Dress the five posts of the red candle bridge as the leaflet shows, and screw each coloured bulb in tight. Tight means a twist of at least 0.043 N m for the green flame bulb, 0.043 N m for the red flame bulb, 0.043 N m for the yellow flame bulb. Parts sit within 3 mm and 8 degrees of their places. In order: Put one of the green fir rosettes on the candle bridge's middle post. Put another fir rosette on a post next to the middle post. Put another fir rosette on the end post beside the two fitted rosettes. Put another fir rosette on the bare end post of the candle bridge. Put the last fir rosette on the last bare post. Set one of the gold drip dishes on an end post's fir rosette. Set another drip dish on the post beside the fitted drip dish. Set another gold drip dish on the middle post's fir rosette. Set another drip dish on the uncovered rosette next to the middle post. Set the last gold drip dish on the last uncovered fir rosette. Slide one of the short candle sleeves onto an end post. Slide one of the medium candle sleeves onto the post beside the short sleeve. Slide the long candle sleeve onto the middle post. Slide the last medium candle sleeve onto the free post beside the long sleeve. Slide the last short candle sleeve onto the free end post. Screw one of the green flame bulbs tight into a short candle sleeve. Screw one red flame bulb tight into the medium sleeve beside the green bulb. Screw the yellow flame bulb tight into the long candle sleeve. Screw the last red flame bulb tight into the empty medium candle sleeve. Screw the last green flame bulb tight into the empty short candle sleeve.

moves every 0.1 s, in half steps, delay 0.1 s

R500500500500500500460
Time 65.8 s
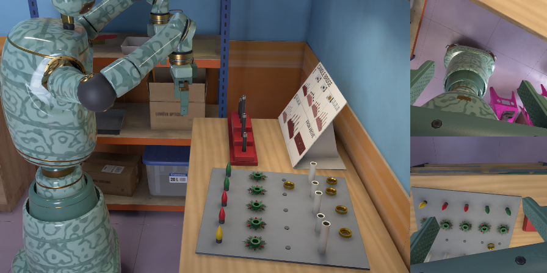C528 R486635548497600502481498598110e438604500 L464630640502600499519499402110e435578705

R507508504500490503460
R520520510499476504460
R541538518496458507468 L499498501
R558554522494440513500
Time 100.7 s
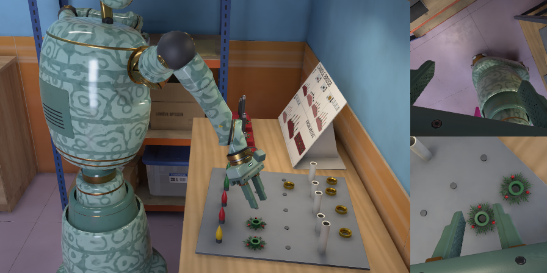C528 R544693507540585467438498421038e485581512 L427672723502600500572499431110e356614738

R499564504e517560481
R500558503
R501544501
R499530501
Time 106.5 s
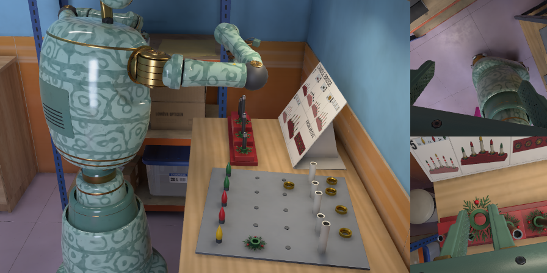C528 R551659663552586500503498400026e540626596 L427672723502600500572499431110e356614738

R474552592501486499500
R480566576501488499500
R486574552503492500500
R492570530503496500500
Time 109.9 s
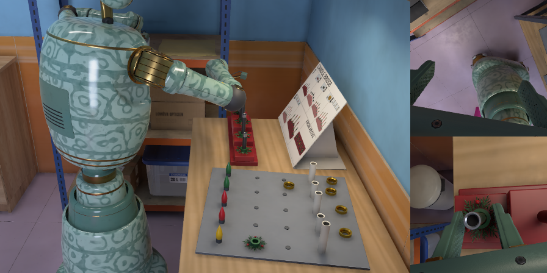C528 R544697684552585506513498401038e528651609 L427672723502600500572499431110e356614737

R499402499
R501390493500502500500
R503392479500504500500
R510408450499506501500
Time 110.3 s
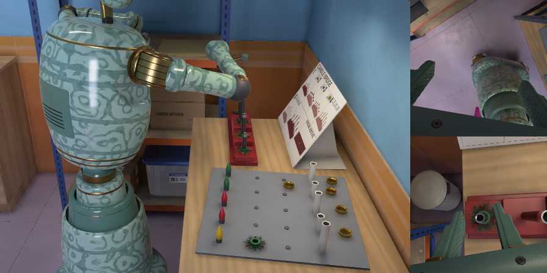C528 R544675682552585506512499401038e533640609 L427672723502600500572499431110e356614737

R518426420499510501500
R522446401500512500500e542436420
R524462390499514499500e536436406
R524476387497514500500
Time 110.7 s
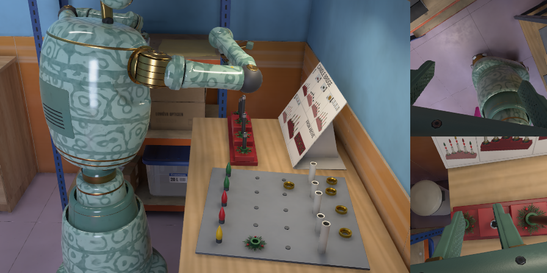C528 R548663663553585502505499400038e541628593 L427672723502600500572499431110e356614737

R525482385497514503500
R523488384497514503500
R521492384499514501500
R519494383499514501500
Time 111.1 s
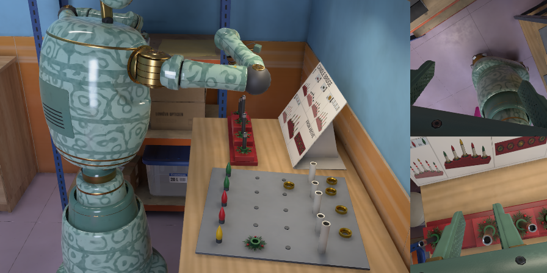C528 R553660639552585497496499400038e542622571 L427672723502600500572498431110e356614737

R518496381499516501500
R515498382497516500500
R512502382497514500500
R509506382499514501500
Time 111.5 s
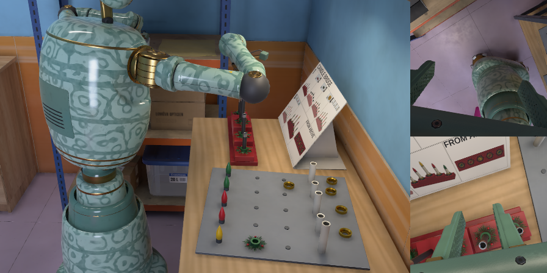C528 R556659615552585491486499401038e536620547 L427672723502600500572498431110e356614737

R506508379500514500500
R505508381500514500500
R504510382499514501500
R502516384499514501500
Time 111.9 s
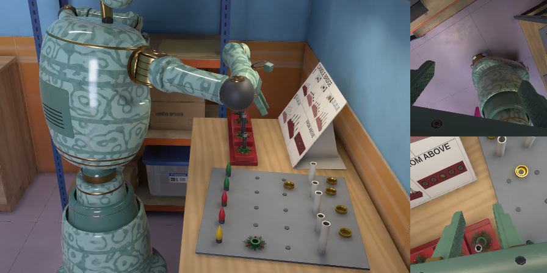C528 R557661592550585487477499403038e525615529 L427672722502600500572498431110e356614737

R499518384499514499500
R497520384500514500500
R492520386500514500500
R490522386500514500500e395490452
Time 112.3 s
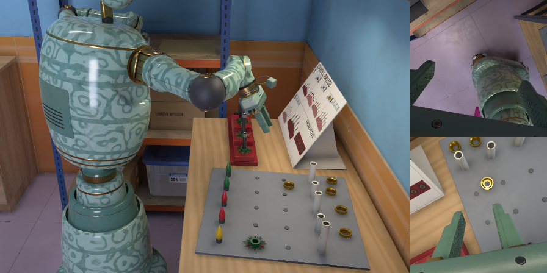C528 R556666565549585481466499406038e499606509 L427672722502600500572498431110e356614737

R488524387499514501500e399502460
R487528389500514500500e402506468
R486530390500512500500e410508478
R483532390500512500500e413512483
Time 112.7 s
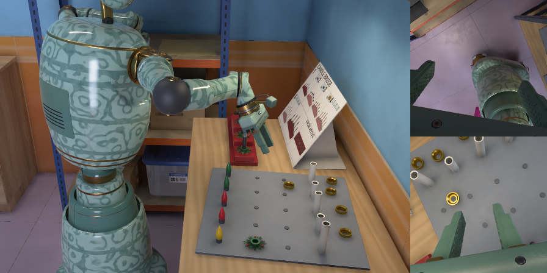C528 R553672541546585477457499410038e478607502 L427672723502600500572499431110e356614737

R480534391500512500500e417516490
R479534392499514499500e426518496
R477536394500514500500e436514499
R477540394500512500500e452488503
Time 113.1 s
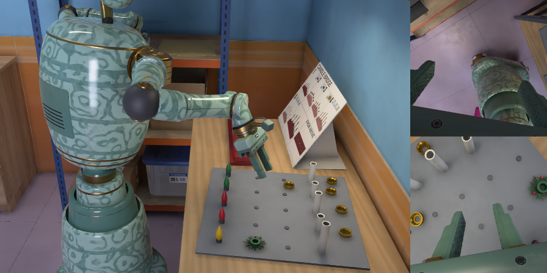C528 R549678521544585473450499414038e465610501 L427672723502600500572499431110e356614737

R479542395500512500500e481450507
R479544398499512499500e496448507
R478550402499512499500e506466505
R480552420500510500500e519480503
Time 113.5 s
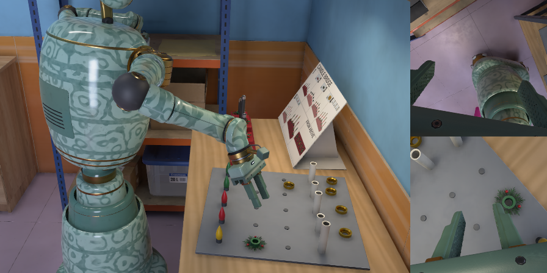C528 R544690496542585469442499419038e459603502 L427672723502600500572499431110e356614738

R487548440499506501500e528486501
R494540465499504501500e531492501
R496532483e528496501
R498516496e516498501
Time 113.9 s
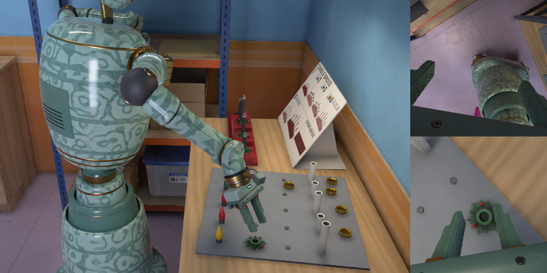C528 R542699487540585467439498421038e465601502 L427672722502600500572499431110e356614738

R499504499e506498500
hold
hold
R500514500e508504500
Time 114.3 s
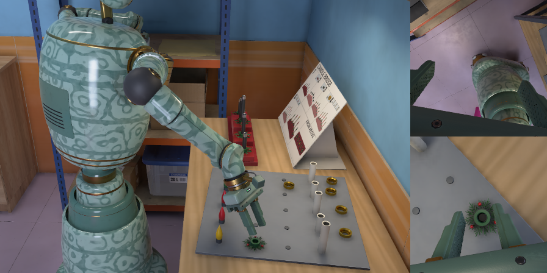C528 R541699487540585467439498421038e466600502 L427672722502600500572499431110e356614737

R500530500e520508499
R500538500e525514499
R500538500500502500500e525516499
R499532499e517518499
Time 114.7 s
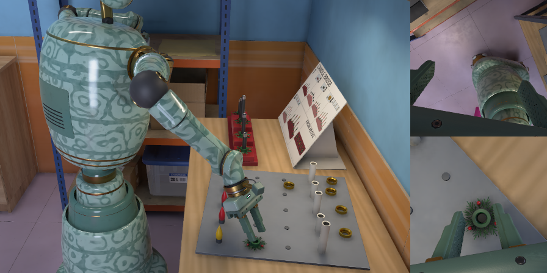C528 R541705487540585467439498421038e469602502 L427672722502600500572499431110e356614737

R500522500e507516498
R500510500e501510499
Re499502499
hold
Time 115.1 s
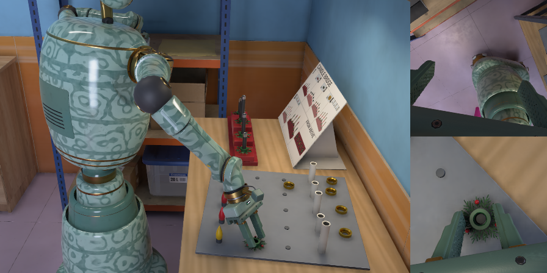C528 R541710487540585467438498421038e472606502 L427672722502600500572499431110e356614737

hold
R499500501501500499484
hold
R500500500500500500500
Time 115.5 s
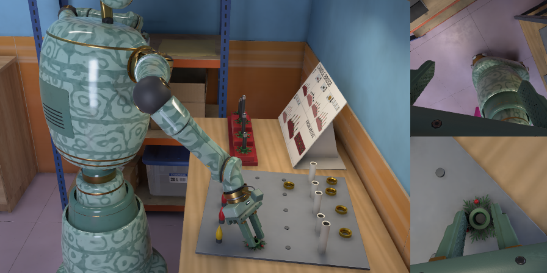C528 R541710487540585467438499421026e471606501 L427672722502600500572499431110e356614737

hold
hold
R500500500500500500494
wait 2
R500476500
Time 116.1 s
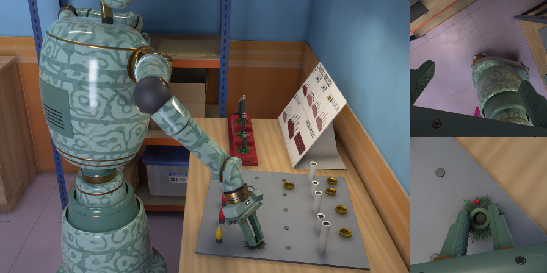C528 R541710487540585467438498421026e471606501 L427672723502600500572499431110e356614737

R500452503
R504428517500498500500
R510416536500494500500e497428519
R519418560500492500500e500436521
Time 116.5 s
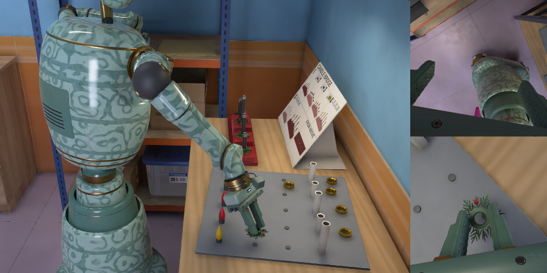C528 R542696491541585467440498420026e471593504 L427672722502600500572499431110e356614737

R527426578500490500500e508448521
R530436589500488500500e515458519
R529444593500486500500e519466517
R529450596501486499500e525472517
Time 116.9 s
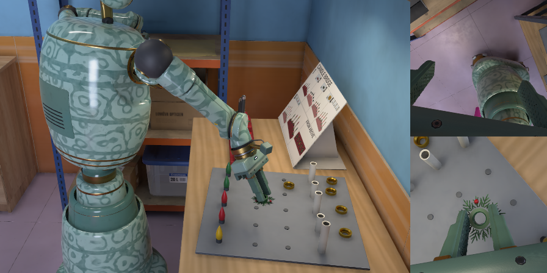C528 R548682509543585470446498416026e473583508 L427672723502600500572499431110e356614738

R531450600501486499500e531476517
R531452600500486500500e533480517
R527454599501486501500e535484518
R524456602501486501500e538486518
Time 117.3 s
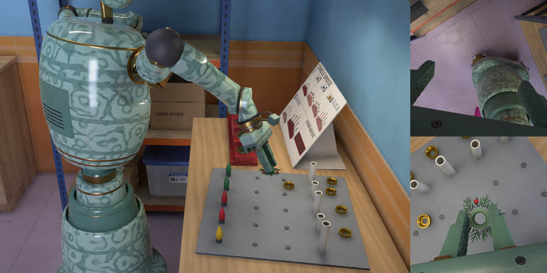C528 R555671530546585475455498411026e480579512 L427672723502600500572499431110e356614738

R520458604501486499500e542490519
R517460607501486499500e546492520
R514462607500486500500e552498520
R510466609500484500500
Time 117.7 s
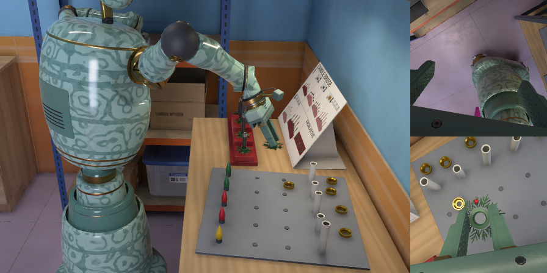C528 R559663553548585480464498407026e491577517 L427672723502600500572499431110e356614738

R510470609501484499500
R506472610501484499500
R502472612501486501500
R498474613501486501500
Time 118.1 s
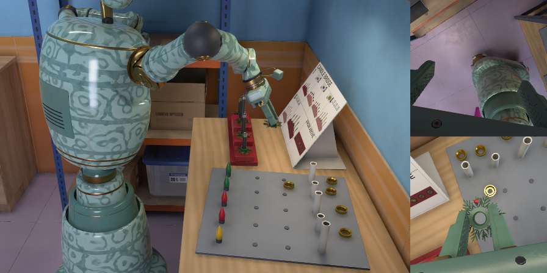C528 R561656576550585485475498403026e505578524 L427672722502600500572499431110e356614738

R498478613501484499500
R495482614501484499500
R489484614503484500500
R485488616503484500500
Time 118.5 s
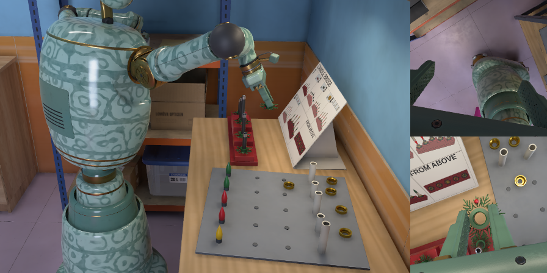C528 R559653600551585490485497401026e520580537 L427672722502600500572499431110e356614738

R482490616503484500500
R479494616503484500500
R475498615503482500500
R471502613503482500500e515484603
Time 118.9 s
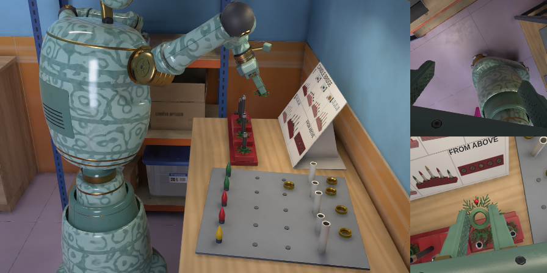C528 R555651625552585496496498400026e525570561 L427672723502600500572499431110e356614738

R468506611503484500500e523510594
R466512609501484501500e530532589
R465520608501484501500e530544589
R469534601501484499500e530558586
